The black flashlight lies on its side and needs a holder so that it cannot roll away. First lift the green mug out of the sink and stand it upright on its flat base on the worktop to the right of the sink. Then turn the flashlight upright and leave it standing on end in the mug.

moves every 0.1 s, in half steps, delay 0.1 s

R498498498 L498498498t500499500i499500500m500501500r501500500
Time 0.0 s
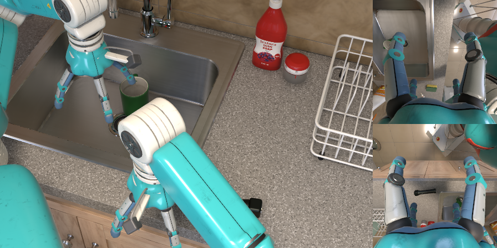C550 R488701367499600499456500590126t500427623i572500623m500572623r428500623e527676314 L455697434500600499543499410126t500573623i573500623m500427623r427500623e406677475

L494510509500498498500t500491500i491500500m500509500r509500500e476502501
L489530527498494498500t500488500i488500500m500512500r512500500e443502500
R498496500 L481552543495490497500t500491500i493500500m500507500r507500500
L477566556493488495500t500491502i486500503m500514503r514500503
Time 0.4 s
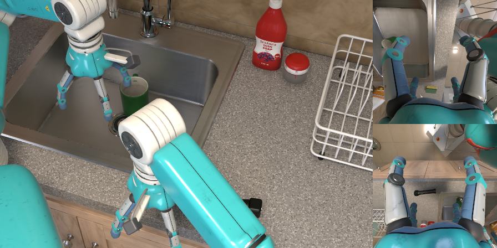C550 R488701367499600499456500590126t500427623i572500623m500572623r428500623e527677314 L455701437501600498545498411117t500565624i565500624m500435624r435500624e400678475

L474576563492486493500t500502500i497500500m500502500r502500500
L475578565492484493500t500501499m500502499r502500499
L474576563492484493500t500501498
L476576562494486493500t500493500i491500500m500509500r509500500
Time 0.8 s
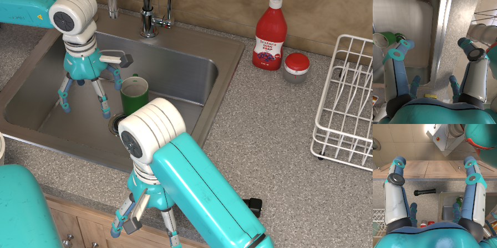C550 R488701367499600499456500590126t500427623i572500623m500572623r428500623e527677314 L449720452506600493556491417107t500562623i558500624m500442624r442500624e379680471

L476578562495486495500t500478500i469500497m500531498r531500498
L474578563493486495500t500499500i502500499m500498500r498500500
L475578565492484493500t500505499i510500499
L477576564494484493500
